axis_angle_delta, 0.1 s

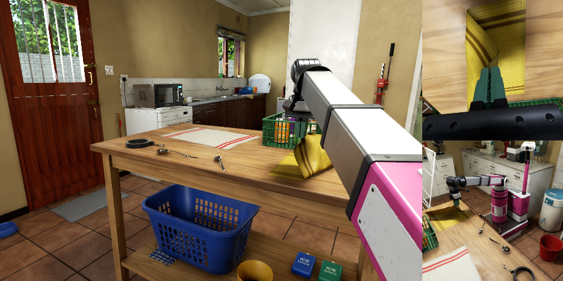R 684 390 1023, 1 0 -100, -2 100 0, 2. Camera -114 213 1186, 82 52 -23, 53 -85 -1

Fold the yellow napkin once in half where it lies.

position: -1.9 4.2 -2.8; rotation: -0.26 0.97 -0.05 0.5; gripper: 0.1
